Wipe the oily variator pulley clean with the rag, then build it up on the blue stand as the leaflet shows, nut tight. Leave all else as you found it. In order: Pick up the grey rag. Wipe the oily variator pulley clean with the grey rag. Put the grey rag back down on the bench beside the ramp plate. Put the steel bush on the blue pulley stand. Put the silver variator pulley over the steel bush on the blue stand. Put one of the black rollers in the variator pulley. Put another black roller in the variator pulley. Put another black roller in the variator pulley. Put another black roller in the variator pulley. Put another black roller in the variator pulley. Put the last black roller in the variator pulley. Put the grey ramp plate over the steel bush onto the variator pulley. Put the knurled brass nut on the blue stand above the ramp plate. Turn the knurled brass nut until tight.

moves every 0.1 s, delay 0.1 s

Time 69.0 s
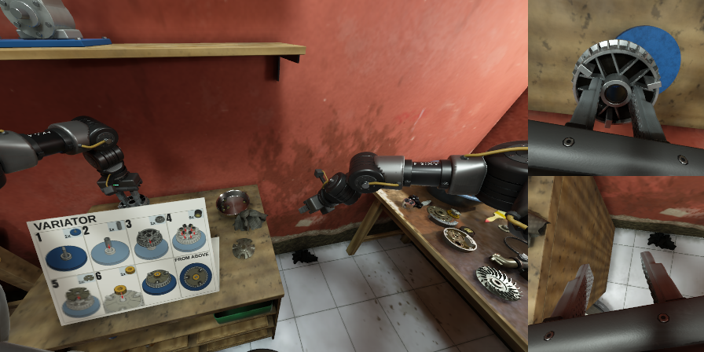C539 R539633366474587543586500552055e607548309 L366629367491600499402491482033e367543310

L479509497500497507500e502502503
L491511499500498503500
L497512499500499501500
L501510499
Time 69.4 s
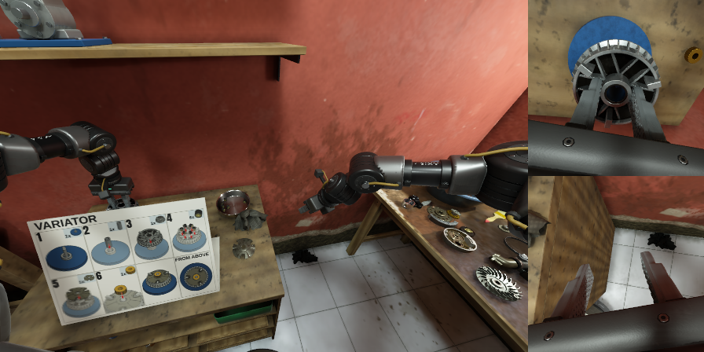C539 R539633366474587543586500552055e607548309 L359633366483599498404483478033e367544311

L500507499
L498503500
L495502499
L494503499500500496500
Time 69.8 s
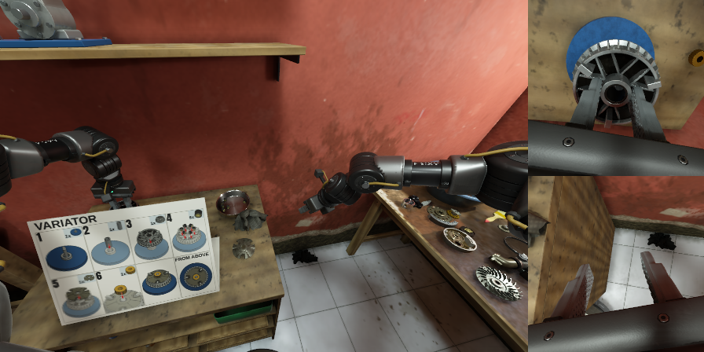C539 R539633366474587543586500552055e607548309 L358635366483599498404483478033e367546311

L495503500501500492500
L495501499502500489500
L495500499502500489500
L497501500502500493500
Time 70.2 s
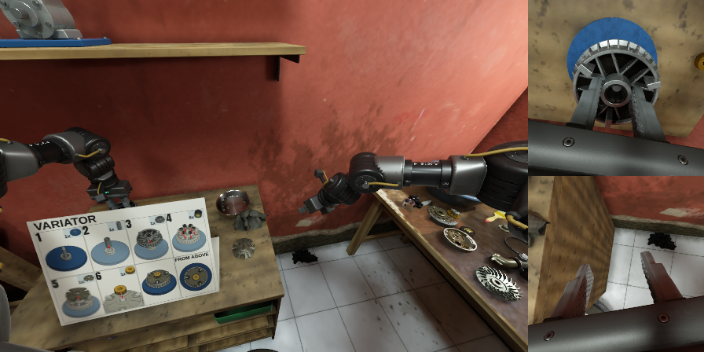C539 R539633366474587543586500552055e607548309 L357636366496600499403496478033e364547308

L500501500
hold
hold
hold
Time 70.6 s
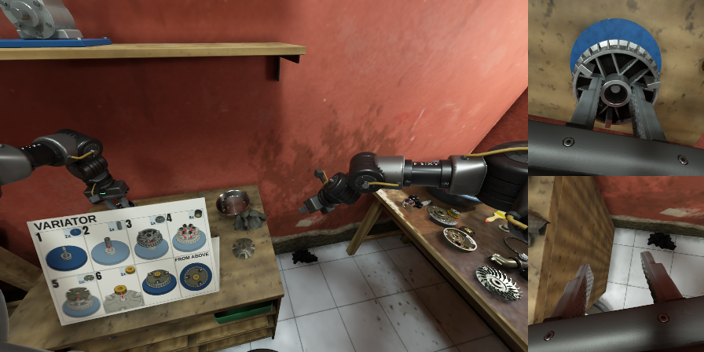C539 R539633366474587543586500552055e607548309 L357637366500600500402500478033e364548307

L500499500500500500500
hold
L500502500
L500507500
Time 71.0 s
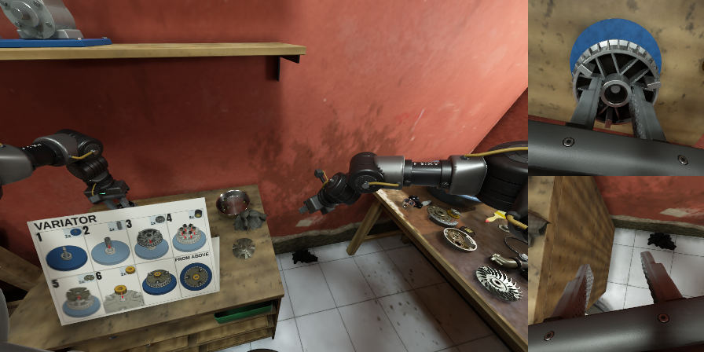C539 R539633366474587543586500552055e607548309 L357637366500600500402500478033e364548308

L500511500
L500513500
L500511500
L500509500
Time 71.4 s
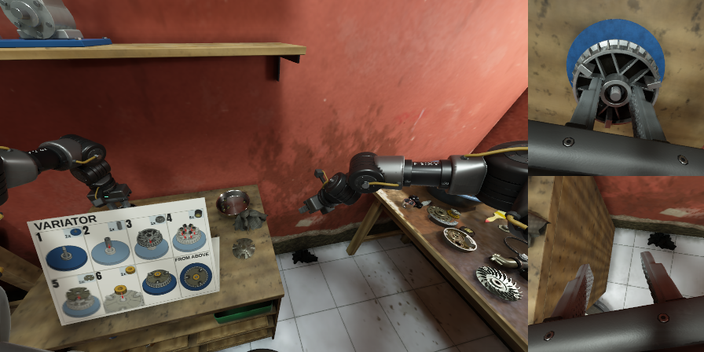C539 R539633366474587543586500552055e607548309 L357642366500600500403500478033e365551309

L500506500500500500515
L500502500500500500509
hold
hold
